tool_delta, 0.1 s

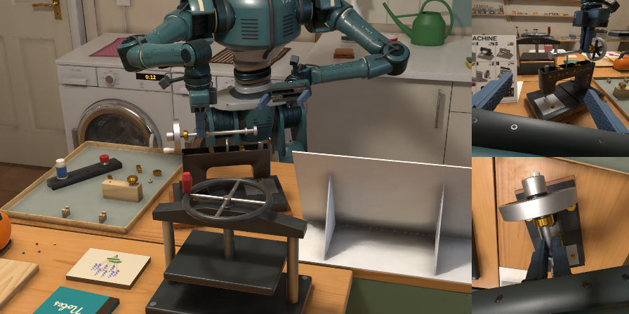R -109 656 1594, 0 100 0, -11 0 99, 9. L 109 659 1799, -37 6 -93, -90 21 38, 110. Base. Camera 888, -1 42 91, 100 3 0

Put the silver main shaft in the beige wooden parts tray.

R505501484500500500491 L500500500500500500500 B500500500
